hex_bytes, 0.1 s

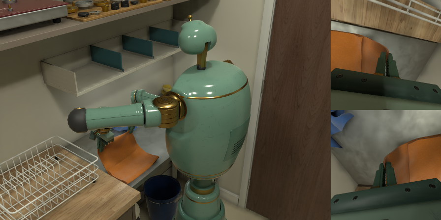R -197 936 1497, -28 96 4, 76 25 -60, 4. L -327 934 1328, -22 97 11, -77 -24 60, 4. Base. Camera 1919, 0 48 88, 100 1 0

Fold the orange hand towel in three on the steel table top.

8017FB804800800800FFF7FF806804800800800FFF7B4800800
